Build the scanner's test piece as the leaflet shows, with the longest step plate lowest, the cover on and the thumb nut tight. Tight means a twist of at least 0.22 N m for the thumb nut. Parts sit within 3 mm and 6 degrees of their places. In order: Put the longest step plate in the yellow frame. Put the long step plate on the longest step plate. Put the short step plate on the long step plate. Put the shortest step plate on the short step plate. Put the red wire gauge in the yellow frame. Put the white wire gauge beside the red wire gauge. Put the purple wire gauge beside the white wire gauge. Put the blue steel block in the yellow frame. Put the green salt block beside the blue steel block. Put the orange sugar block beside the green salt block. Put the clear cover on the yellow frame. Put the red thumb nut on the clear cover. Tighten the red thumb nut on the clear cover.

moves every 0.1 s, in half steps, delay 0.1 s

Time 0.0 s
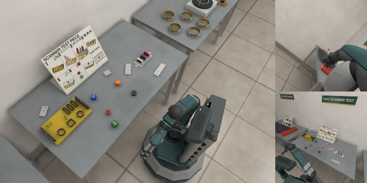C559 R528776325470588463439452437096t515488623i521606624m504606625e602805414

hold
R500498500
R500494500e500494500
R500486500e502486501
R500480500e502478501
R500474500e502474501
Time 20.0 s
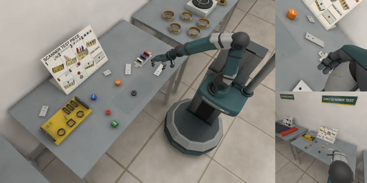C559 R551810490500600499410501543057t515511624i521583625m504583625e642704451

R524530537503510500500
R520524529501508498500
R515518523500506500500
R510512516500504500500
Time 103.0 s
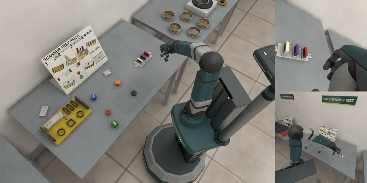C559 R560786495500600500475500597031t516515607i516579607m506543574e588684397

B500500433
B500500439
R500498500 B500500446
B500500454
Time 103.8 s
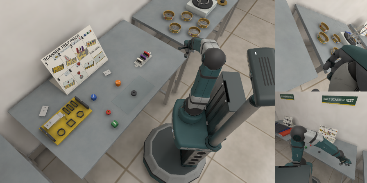C559 R596785504500600500507500600031t516515607i516579607m506543574e592684402

B506500498
R499500502 B519500500
B534500501
B546500501
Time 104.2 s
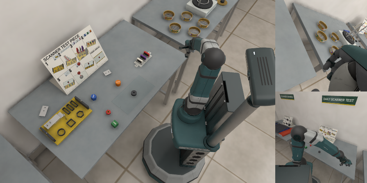C559 R595785504499600500509500600031t516515607i516579607m506543574e589684402

B553500500
B553500500
B546500500
R503500500 B535500500
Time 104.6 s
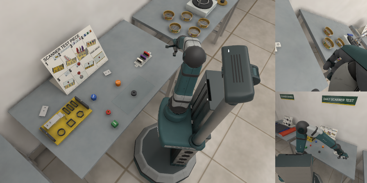C559 R573785506500600500509500600031t516515607i516579607m506543574e568684404

B519500500
hold
hold
hold
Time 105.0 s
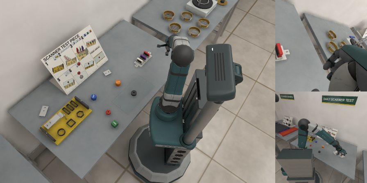C559 R563786507500600500509500600031t516515607i516579607m506543574e558684405

hold
R493500502500498500500
R487500503
R479502504500496500500
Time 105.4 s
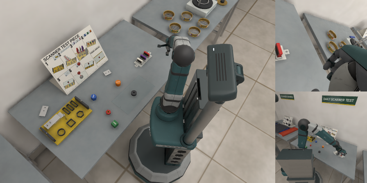C559 R563785507500600500508500600031t516515607i516579607m506543574e558684405

R472502506500492500500
R462502508500490500500
R453504510500488500500
R441504509500486500500
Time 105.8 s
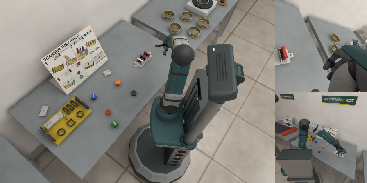C559 R557786508500600500503500600031t516515607i516579607m506543574e558684406

R430504507500484500500
R419504504500482500500
R412504503500480500500
R405504502502480501500
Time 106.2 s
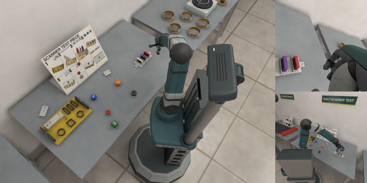C559 R544787510500600500491500600031t516515607i516579607m506543574e556685409

R402506497502478501500
R400508490499478502500
R399508485499478502500
R400508480500478503500
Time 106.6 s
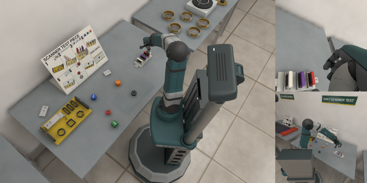C559 R524788510500600500475500597031t516515607i516579607m506543574e552686412

R401506479502478501500
R401504476500478500500
R402504471499478502500
R401506466499478502500
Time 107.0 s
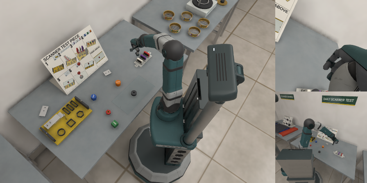C559 R504789506501600500460500592031t516515607i516579607m506543574e548687414

R401504460500478503500
R403504457500478503500
R404506453499478502500
R407506450499478502500
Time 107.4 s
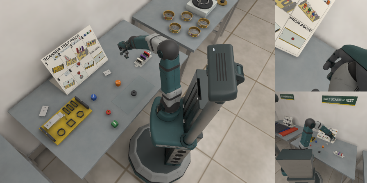C559 R484791498500600500445500584031t516515607i516579607m506543574e542688415

R409506444499478502500
R410506439499478502500
R410506437499478502500
R414506432499478502500
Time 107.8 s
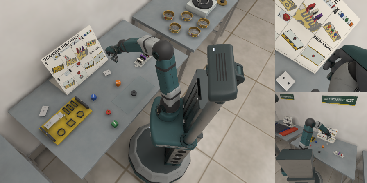C559 R466792488500600500433500574031t516515607i516579607m506543574e536689415

R417506427499478502500
R422506421500478503500
R425506418499478502500
R428506415500478500500
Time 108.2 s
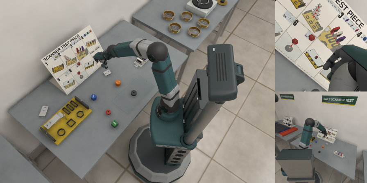C559 R448793473500600500422500562031t516515607i516579607m506543574e530690413

R428506415500478500500
R433504411499478502500
R435502408499478502500
R439502404499478502500
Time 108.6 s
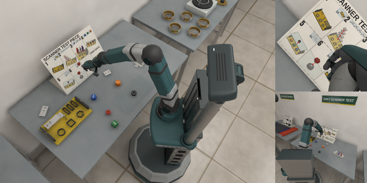C559 R434794456500600500412500548031t516515607i516579607m506543574e524692410

R445506400499478502500
R447508394499478502500
R451510393499478502500
R455510394500478500500
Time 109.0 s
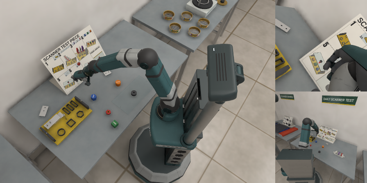C559 R422795436500600500406500533031t516515607i516579607m506543574e519693405

R458506396500480500500
R460506403499482502500
R457510413499484502500
R441514439500488500500
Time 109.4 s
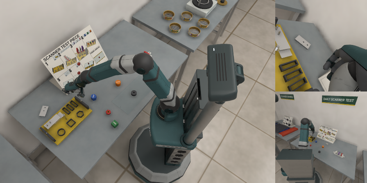C559 R413797415500600500402500518031t516515607i516579607m506543574e514696400

R427516466500492500500
R416518483500496500500
R412518490499498502500
R410518493500498503500
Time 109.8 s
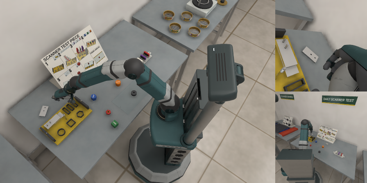C559 R398800406501600500401501511031t516515607i516579607m506543574e502703398

R409516498500498503500
R410520499
R413524496500498503500
R417528497
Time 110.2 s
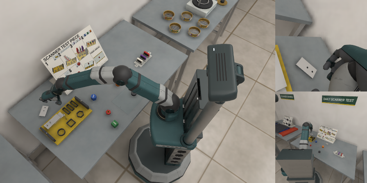C559 R378804405501600500401501510031t516515607i516579607m506543574e489718398

R426532499
R446542500500500500500
R465550502
R480550502500500503500
